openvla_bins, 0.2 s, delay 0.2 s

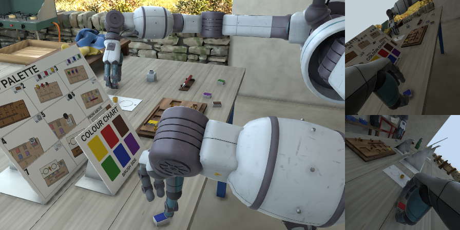R -243 -147 1337, 1 88 48, -13 47 -87, 49, tips 21 24 153, 29 94 155, 6 92 154. L -21 183 669, 1 88 47, 46 42 -78, 39, tips 21 -28 153, 30 -88 154, 5 -88 154. Base. Camera 540, -1 -88 -48

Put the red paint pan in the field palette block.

128 130 128 128 128 128 76 128 132 127 128 126 127 128 128 127 128 128 128 128 128 128 85 128 128 128 128 128 128 128 128 128 128 128 128
